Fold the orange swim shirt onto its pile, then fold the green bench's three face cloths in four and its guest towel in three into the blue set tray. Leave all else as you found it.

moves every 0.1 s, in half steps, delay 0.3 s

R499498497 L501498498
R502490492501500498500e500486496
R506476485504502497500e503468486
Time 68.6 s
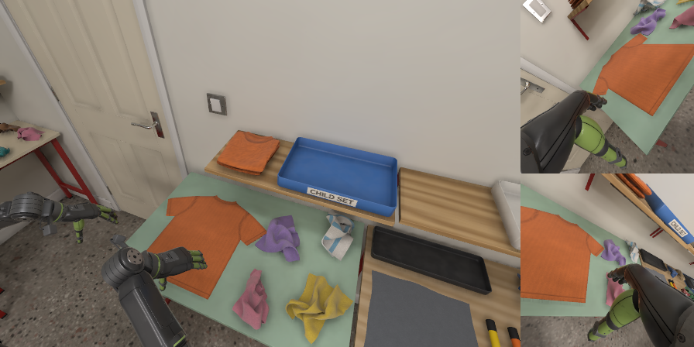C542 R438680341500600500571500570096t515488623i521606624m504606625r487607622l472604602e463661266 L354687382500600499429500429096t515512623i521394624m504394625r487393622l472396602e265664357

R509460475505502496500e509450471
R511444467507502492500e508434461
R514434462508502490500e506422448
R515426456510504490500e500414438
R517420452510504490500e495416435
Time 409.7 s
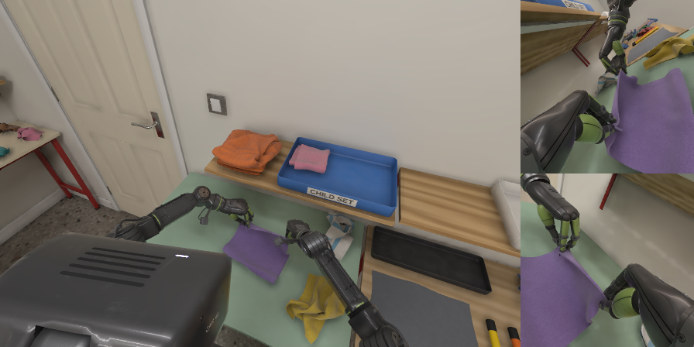C542 R522708388482597516495483598000t514537625i517551626m504547625r487547622l472549609e565669288 L481711408536593500407536501000t513461625i524449626m503448626r487453622l472451609e397661354

R490460469497500501500e516484495 L487446458501504507500
R490454469496500500500 L487444458501504507500
R490448469496500500500 L487442461501504507500
R490442469494500499500 L490440465500502509500e472460505
R490440469493500501500 L491436467499502511500
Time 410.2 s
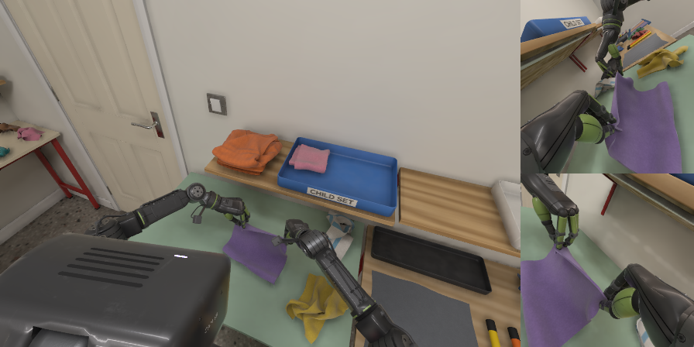C542 R519697381482598513495486599000t514537625i517551625m504547625r487547622l472549609e569665286 L477698398530595500405530504000t513461625i524449626m503448626r487453622l472451609e384654353

R489436471493500501500 L492436470499502511500
R491436472493500501500 L492434470501502510500
R492434477491498500500 L493432476500502512500
R494434483491498500500 L496432482499502513500
R496436486491500500500 L499436486500502512500
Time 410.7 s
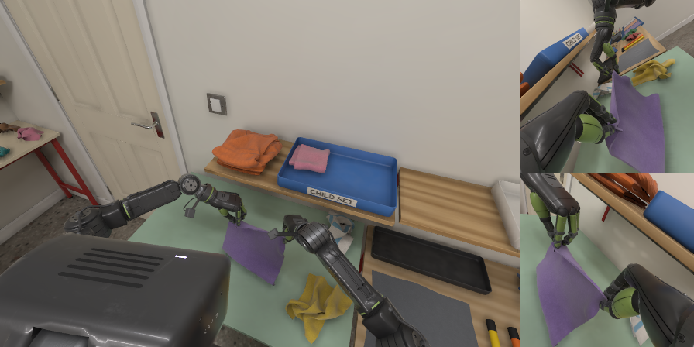C542 R516681373482598507495492600000t514537625i517551625m504547625r487547622l472549609e572659288 L474681390521598500402521505000t513461625i524449626m503448626r487453622l472451609e377643354

R497444489492500498500 L500442488500502512500
R498454492494500499500 L499454490500502509500e509468512
R499466493496500500500 L499468493501502507500e507476508
R500482496 L498482495
R499492497
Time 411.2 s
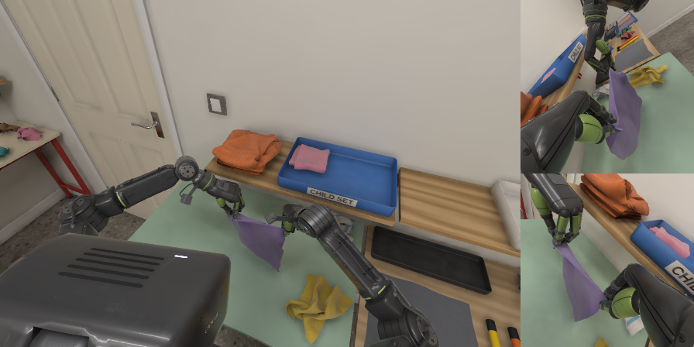C542 R515667371483598500495499600000t514537625i517551625m504547625r487547622l472549609e572651295 L473667388512599500401512507000t513461625i524449626m503448626r487453622l472451609e379635357

hold
L501498498
hold
hold
L502498497
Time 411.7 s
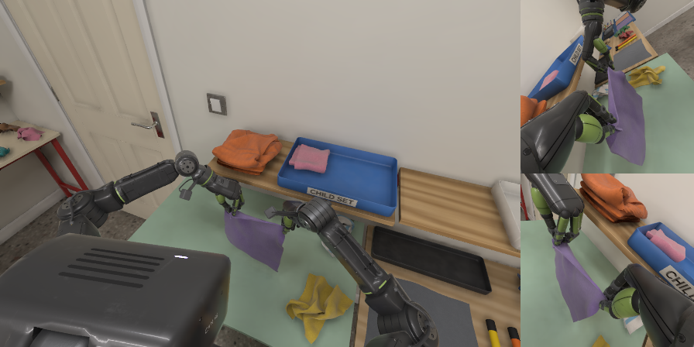C542 R515665371483598499495500600000t514537625i517551625m504547625r487547622l472549609e572650296 L473665387510599500401510507000t513461625i524449626m503448626r487453622l472451609e379633358

hold
L502498497
hold
hold
hold
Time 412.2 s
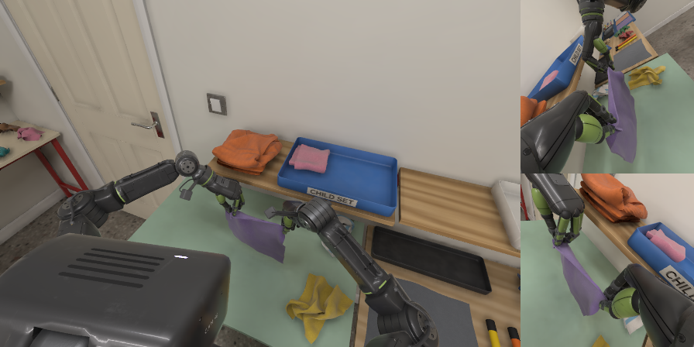C542 R515665371483598499495500600000t514537625i517551625m504547625r487547622l472549609e572650296 L473665387510599500401510507000t513461625i524449626m503448626r487453622l472451609e379633358

hold
hold
hold
hold
hold
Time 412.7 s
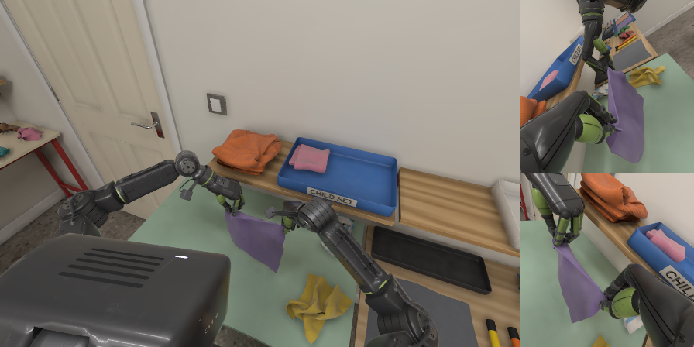C542 R515665371483598499495500600000t514537625i517551625m504547625r487547622l472549609e572650296 L473665387510599500401510507000t513461625i524449626m503448626r487453622l472451609e379633358

hold
hold
hold
hold
hold
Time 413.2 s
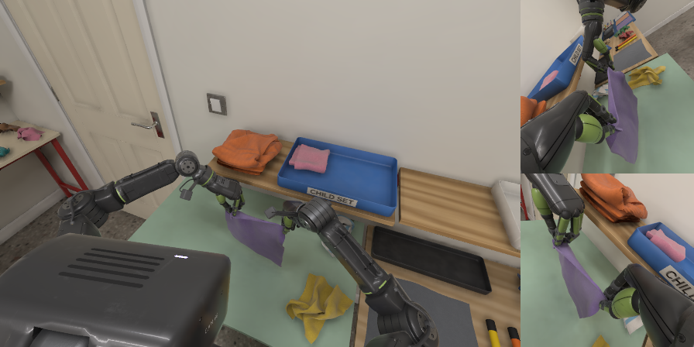C542 R515665371483598499495500600000t514537625i517551625m504547625r487547622l472549609e572650296 L473665387510599500401510507000t513461625i524449626m503448626r487453622l472451609e379633358

hold
hold
hold
hold
hold
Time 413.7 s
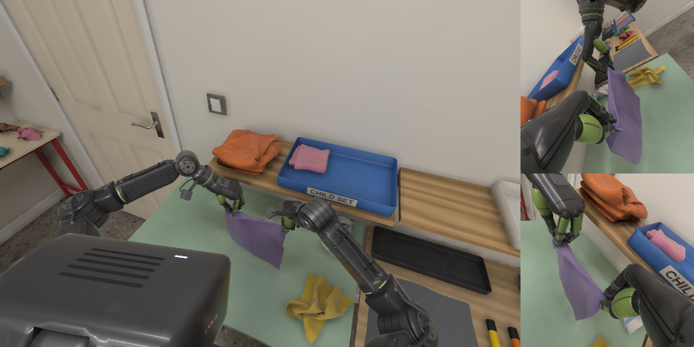C542 R515665371483598499495500600000t514537625i517551625m504547625r487547622l472549609e572650296 L473665387510599500401510507000t513461625i524449626m503448626r487453622l472451609e379633358

hold
R499504490497498501500 L498502492500502500500
R495512484496496500500 L495510484499504502500
R493518476494496499500 L491518475501504503500
R490524469493494501500 L490524469500506504500
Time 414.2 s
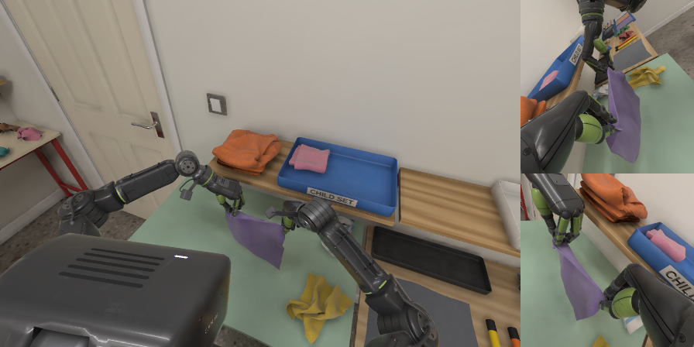C542 R514666370483598498494501600000t514536625i517551625m504547625r487547622l472549609e572650295 L473666386510599499401510508000t513461625i524449626m503448626r487453622l472451609e379633358

R485532464493494501500e505510487 L487530465500506504500
R485536462494496499500 L486534463501504503500
R487536461 L485536462
R487538461 L485538462
R486538463 L486540463
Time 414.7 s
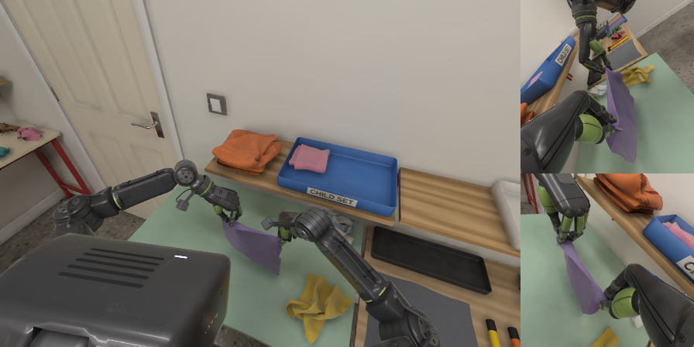C542 R511673362483598492490506599000t514536625i517551625m504547625r487547622l472549609e573653292 L470673379508600499401508512000t513461625i524449626m503448626r487453622l472451609e375636355

R486540463 L488540464
R488540464 L488540464
R488540464 L488540464
R489542466 L487542465
R490544469 L488544468
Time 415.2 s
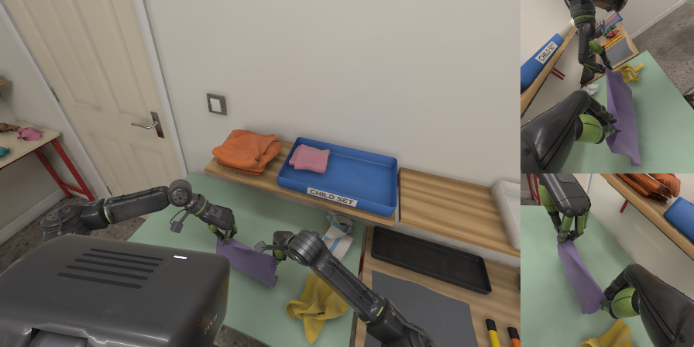C542 R507684353483598491490507599000t514536625i517551625m504547625r487547622l472549609e574660286 L466684369508600499401508512000t513461625i524449626m503448626r487453622l472451609e368639350

R490544469 L487546470
R488544468 L490546469
R490544469 L490544469
R490546469 L490544469
R491542472 L489540471
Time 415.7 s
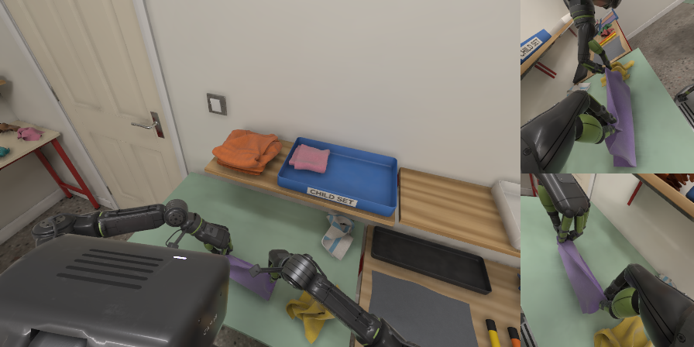C542 R503698344484598491490507599000t514536625i517551625m504547625r487547622l472549609e573666278 L463698360508600499401508512000t513461625i524449626m503448626r487453622l472451609e364643346

R491536475 L491536475
R493526480 L493528480e497502496
R494518485 L494520485
R499510490
L500502496
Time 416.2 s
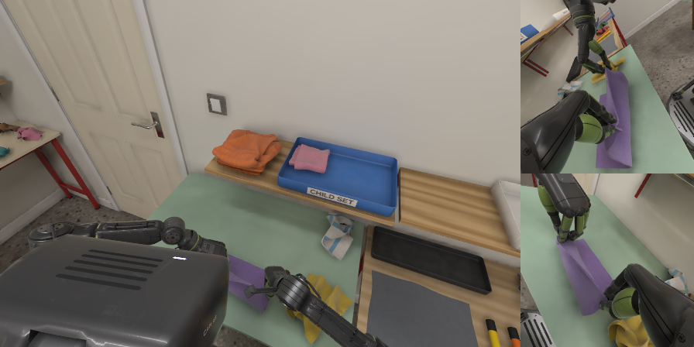C542 R501707338484598491490507599000t514536625i517551625m504547625r487547622l472549609e572672272 L460708354508600499401508512000t513461625i524449626m503448626r487453622l472451609e362645342

hold
hold
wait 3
R501500503499500502500 L500504500502502501500
R503506506497500501500 L500512500506504501500
R507510513 L499520502509504500500
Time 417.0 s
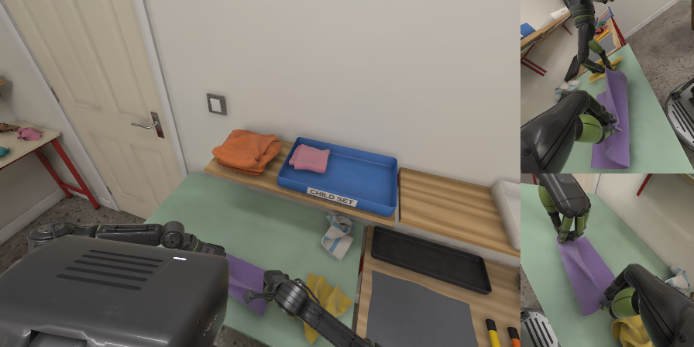C542 R501709337484598491490507599000t514536625i517551625m504547625r487547622l472549609e572672271 L460709354508600499401508512000t513461625i524449626m503448626r487453622l472451609e362645342

R507514516496500500500 L500524504512504500500
R509516521494500499500 L504524514512506500500
R510516526494500499500 L508520523511506501500
R513518530495500497500e495492522 L511516529511504501500
R512518532495500497500 L513514530512504500500
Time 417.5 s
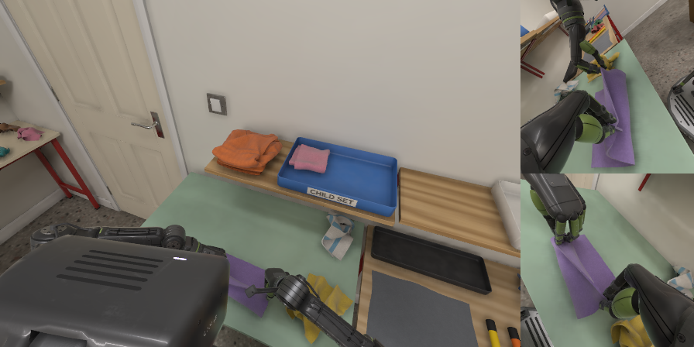C542 R503713342484598487490512599000t514537625i517551625m504547625r487547622l472549609e571672273 L460715357508599507402507517000t514461625i524449626m503448626r487453622l472451609e363647342

R513518530494500499500 L513512530512504500500
R511518529494500499500 L513514530512504500500
R511518529497500498500 L512512532513504498500
R511520529497500498500 L512512532511502497500
R511520529495500497500 L513512530510502499500
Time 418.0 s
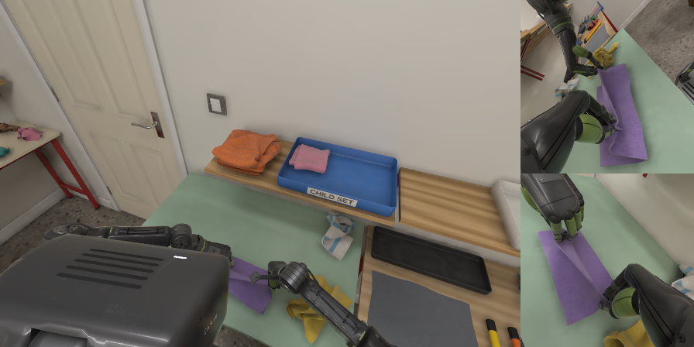C542 R506718350485597481490518598000t514536625i517551625m504547625r487547622l472549609e569671279 L464720366509598517402505522000t514461625i524449626m503448626r487453622l472451609e368650345

R513518530495500497500 L514512528512502500500
R510518526497500498500 L512510527511502497500
R510516524497500498500 L510510524508502498500
R506512517 L508506518507502499500
R505508512498500499500 L507504513505502498500
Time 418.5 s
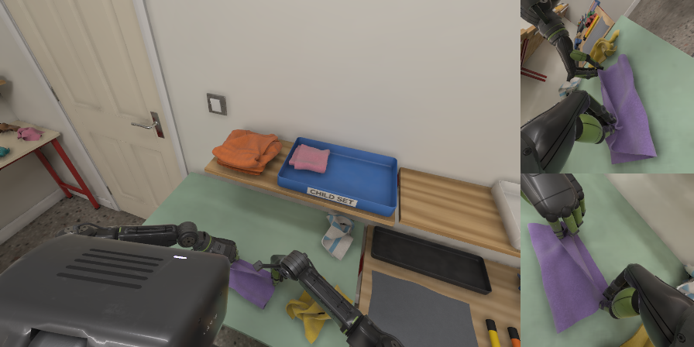C542 R509724358488596476490523597000t514536625i517551625m504547625r487547622l472549609e565671285 L467723375511596526403505524000t514461625i524449626m503448626r487453622l472451609e372653347

R504504505
hold
L501498498502500501500
hold
hold
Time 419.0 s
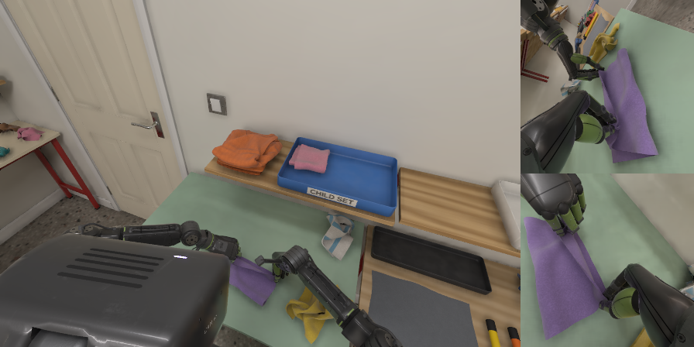C542 R510726361488596475490524597000t514536625i517551625m504547625r487547622l472549609e563671287 L469724377512595528403505525000t514461625i524450626m503448626r487453622l472451609e373654347

R503498504 L500498496
R506500510 L498498495
R507502513 L497498494501498498500
R507502513 L498498492
hold
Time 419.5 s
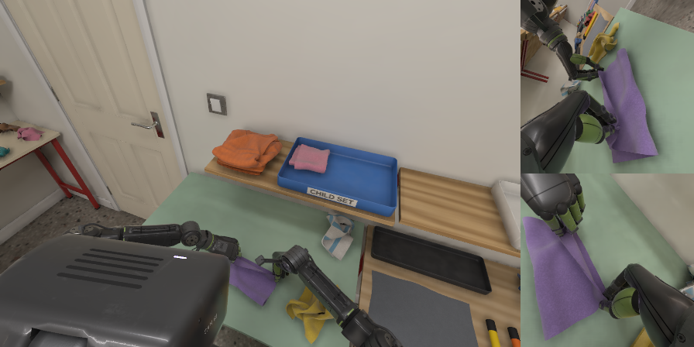C542 R510726362488596475491524597000t514536625i517551625m504547625r487547622l472549609e563671288 L468724377512595529403505525000t514461625i524450626m503448626r487453622l472451609e373654347

hold
hold
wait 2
R502500497498498499500
hold
R501498498500500500500
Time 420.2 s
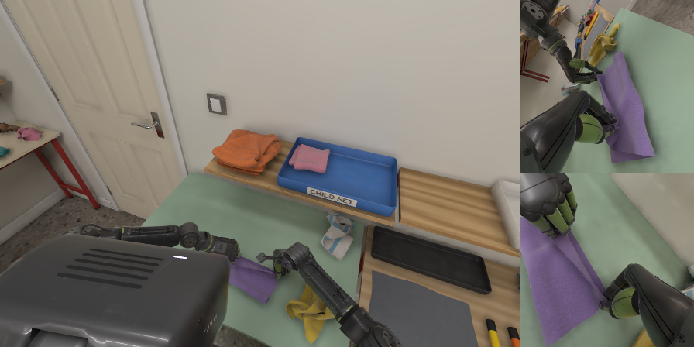C542 R511727364488596475490524597000t514536625i517551625m504547625r487547622l472549609e562671289 L468724376513595529403505524000t514461625i524449626m503448626r487453622l472451609e372654347

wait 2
R503494499 L499498502
R504490500t503516494i503492497m500501499r500505500l499505501 L499496506t503486494i497507497m501501498r500494501l499494501
R506488506t502502498i503504500m500511501r500510500l499511501 L499494513t502503499i498493500m501489500r500487501l499484502
R510488508t501492499i502514500m500514500r500520502l500517500 L503492520t501516500i498482500m501482500r500478500l500478501
R511484509t500491499i502516500m500518501r500515500l501515500 L503488523t502518500i498485499m501484500l501483499
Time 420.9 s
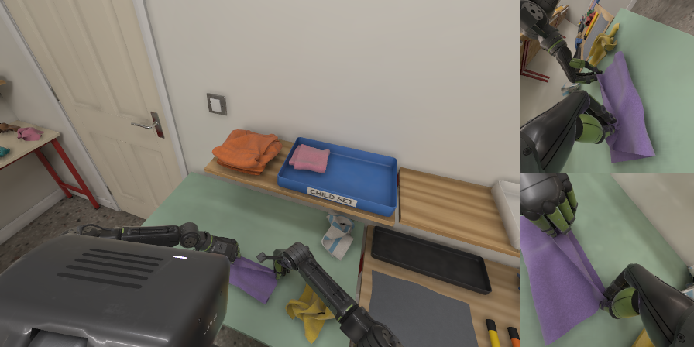C542 R512726364489596474490525596000t514536625i518551626m504547625r487548622l472550609e562670289 L468724377513595529403505524000t514461625i524449626m503448626r487452622l472450609e373654347

R512480507t500491500i502514498m500511500 L503484523t501515500i498485499m500490500r500490499
R511476504t500496500i501506499 L503482523t500505500i499493500r500495499l501496499
R511474501 L503478520t500501500i499497500
R506474497504494500500 L496474516
R502474492507488499500 L491474511
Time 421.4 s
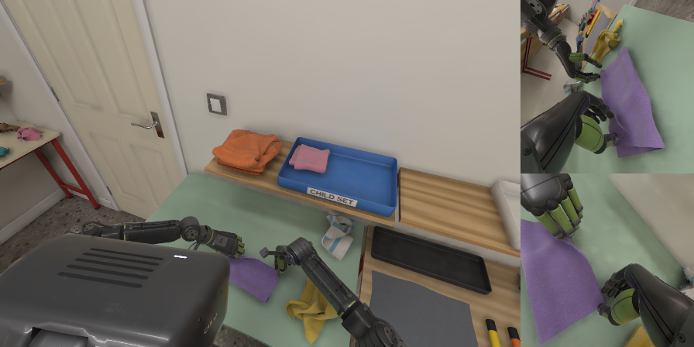C542 R514722366488596474490525596025t515527624i521567625m504566625r487567622l473568610e564668290 L468722383512595529403505524035t515478624i521429625m504429626r487430622l472428609e374653348

R499476486509486500500 L487474507
R497476485509486500500 L485472506
R498478483509484500500e519488490 L484472507500500500500
R497476485510484499500 L485472506
R497476485510484499500 L485472506e490482501
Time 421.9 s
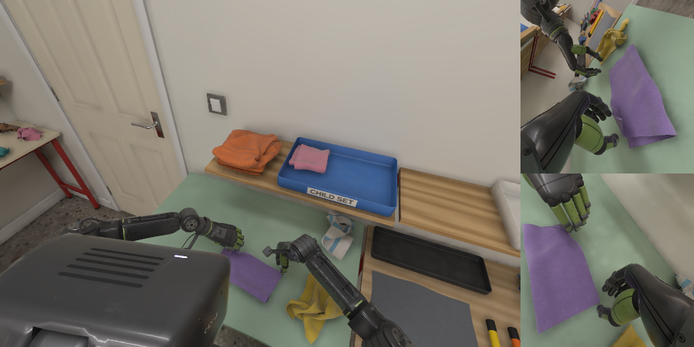C542 R515716365491597479481519596025t515527624i521567625m504567625r487567622l473569610e567666288 L466715387512595529403505524035t515478624i521428625m504428626r487428621l473427609e372650349

R497476485511484501500 L485472506e490480501
R497478485509486500500 L487474507
R499480486507488499500 L488478505
R500484488506490501500 L492482502
R499488493504492500500 L493486501
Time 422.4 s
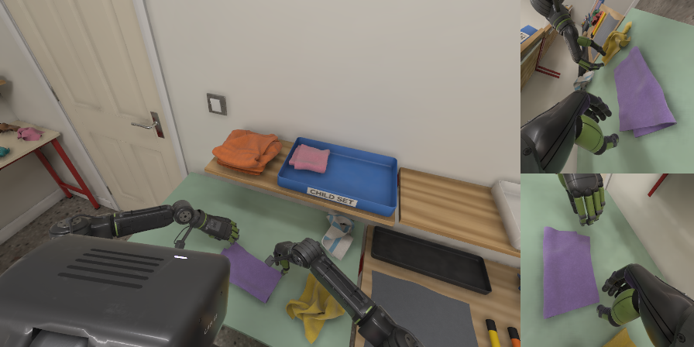C542 R514710362494599487468511594025t515527624i521567625m504567625r487567622l473569610e572664284 L462709389513595529403505524035t515478624i521428625m504428626r487428621l473427609e369646348

R498494495
hold
hold
L509504500496506503500t500498500m500501500r500501500
L519512504491512504500t500499500i500501500
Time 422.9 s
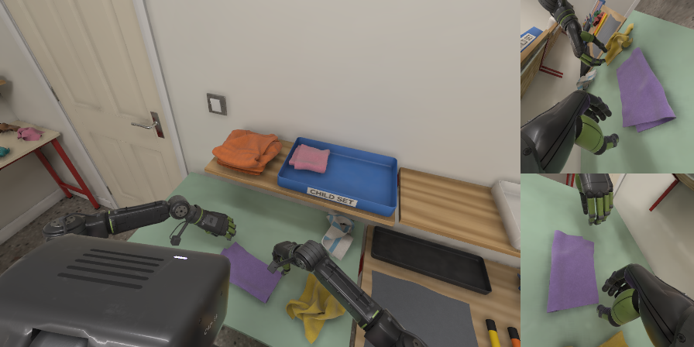C542 R514708360495599490462507592025t515527624i521567625m504567625r487567622l473569610e573663283 L460706390513595529403505524035t515478624i521428625m504428626r487428621l473427609e368645348

L529518505487516507500t500499500
L534524505485520510500
L536526506482522511500
R502498497 L536526506483522509500
L534526505483522509500
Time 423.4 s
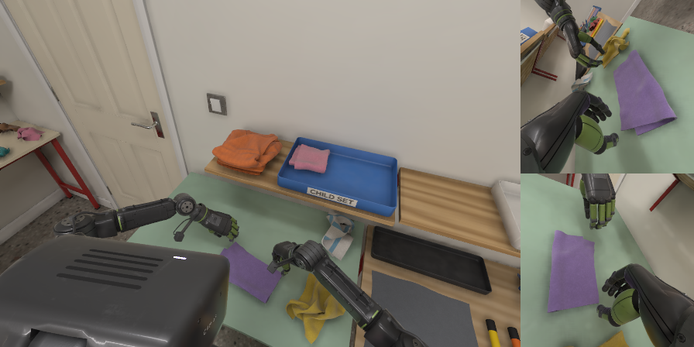C542 R514708360495599490462507592025t515527624i521567625m504567625r487567622l473569610e573663283 L465710391510598519406503535033t515477624i521429625m504429626r487429621l473427609e378648353

L529528505485522510500
L524534502488520509500
L516540500492516507500
L510534499494512506500
L507524499497508505500
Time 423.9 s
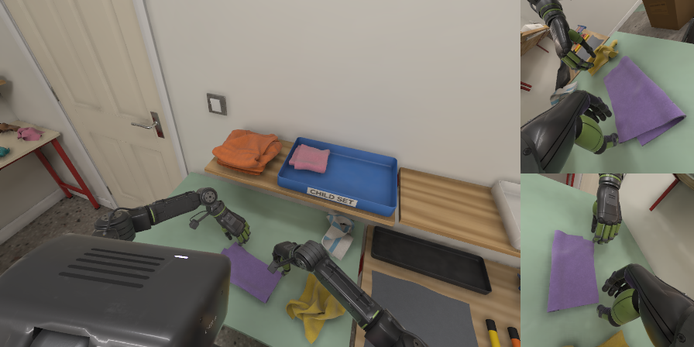C542 R514708360495599490462507592025t515527624i521567625m504567625r487567622l473569610e573663283 L473718392504600504415502552033t515477624i521429625m504429626r487429621l473427609e399653359

L503512499
L501502498501502503500
L499498497
hold
L499500497
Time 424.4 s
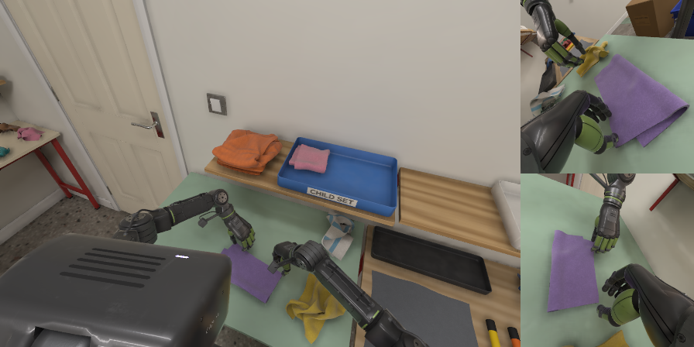C542 R514708360495599490462507592025t515527624i521567625m504567625r487567622l473569610e573663283 L475725393500600500419500559033t515477624i521429625m504429626r487429621l473427609e408655359

L498508499
L498516499
L499520497501500498500
L499520497
L499514497
